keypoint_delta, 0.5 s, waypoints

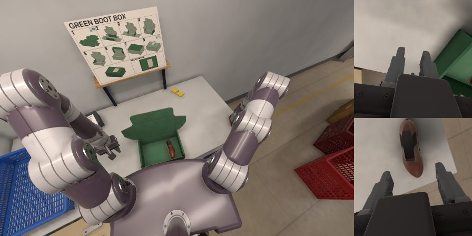R 420 753 477, -1 100 -1, 99 1 15, 72. L -337 687 224, 0 100 0, 85 0 53, 28. Base. Head -11 57. Camera 835, 0 84 54, 100 0 0

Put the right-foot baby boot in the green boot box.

R499570514500500501499500502 L500500500 B500500500
